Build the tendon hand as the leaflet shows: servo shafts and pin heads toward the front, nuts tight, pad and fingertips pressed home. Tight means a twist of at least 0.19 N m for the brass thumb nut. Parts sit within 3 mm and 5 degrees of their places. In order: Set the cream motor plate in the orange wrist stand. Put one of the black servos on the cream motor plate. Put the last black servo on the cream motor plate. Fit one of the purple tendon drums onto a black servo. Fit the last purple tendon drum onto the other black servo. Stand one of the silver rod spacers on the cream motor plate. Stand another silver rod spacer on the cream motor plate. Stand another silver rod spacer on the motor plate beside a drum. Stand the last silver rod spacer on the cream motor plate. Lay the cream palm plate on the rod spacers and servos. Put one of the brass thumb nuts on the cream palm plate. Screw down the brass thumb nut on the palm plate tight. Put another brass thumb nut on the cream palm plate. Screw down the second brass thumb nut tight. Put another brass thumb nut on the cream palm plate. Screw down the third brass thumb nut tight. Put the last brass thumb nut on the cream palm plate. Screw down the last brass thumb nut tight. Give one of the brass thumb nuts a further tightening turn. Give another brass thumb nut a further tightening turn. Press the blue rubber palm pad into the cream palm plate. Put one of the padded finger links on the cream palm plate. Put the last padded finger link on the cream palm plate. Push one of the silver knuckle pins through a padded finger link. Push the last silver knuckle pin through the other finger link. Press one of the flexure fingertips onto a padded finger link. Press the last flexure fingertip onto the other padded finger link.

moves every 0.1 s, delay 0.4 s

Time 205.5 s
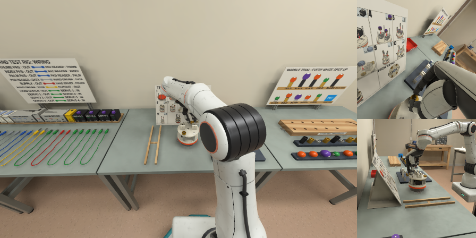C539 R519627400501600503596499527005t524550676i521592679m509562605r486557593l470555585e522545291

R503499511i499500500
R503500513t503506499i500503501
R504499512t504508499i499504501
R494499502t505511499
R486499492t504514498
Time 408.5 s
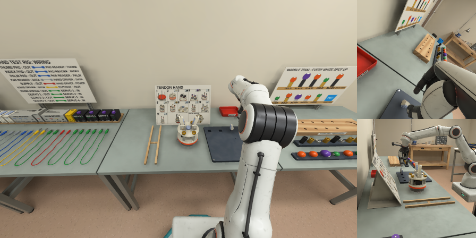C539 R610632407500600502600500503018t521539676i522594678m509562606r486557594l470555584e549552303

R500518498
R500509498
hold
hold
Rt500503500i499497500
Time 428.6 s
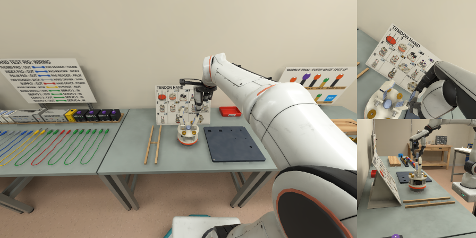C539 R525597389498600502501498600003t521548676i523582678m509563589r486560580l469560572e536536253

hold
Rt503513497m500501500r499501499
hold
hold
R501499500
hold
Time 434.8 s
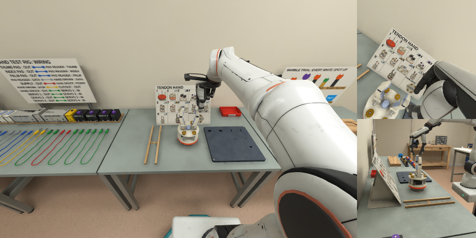C539 R530588389496600503497497600025t522534676i522599678m509562605r486557594l470555584e535536253

R544486500
R536490500
R524494500
R511497500
hold
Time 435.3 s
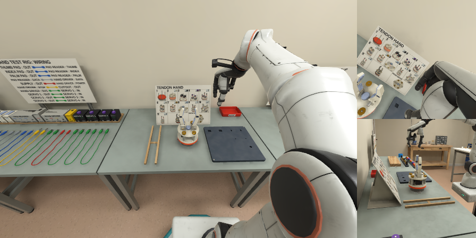C539 R552579388495600502497498600037t522526676i522607678m509562605r486557594l470555584e536536256

hold
hold
hold
hold
hold
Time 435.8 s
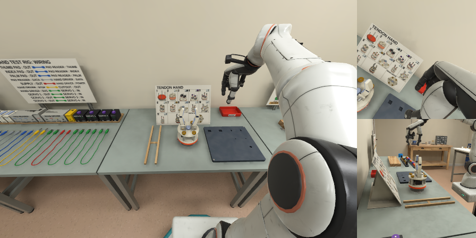C539 R561577388495600502497498600037t522526676i522607678m509562606r486557594l470555584e537537260

hold
hold
hold
hold
hold
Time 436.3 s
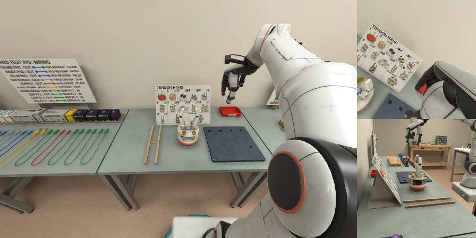C539 R561577388496600502497498600037t522526676i522607678m509562606r486557594l470555584e537537260

hold
hold
hold
hold
hold
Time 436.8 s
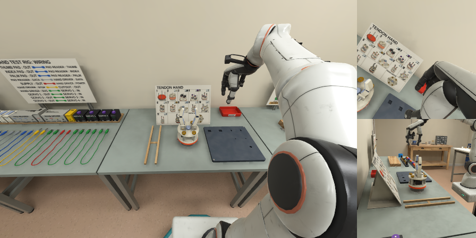C539 R561577388496600502497498600037t522526676i522607678m509562606r486557594l470555584e537537260

done
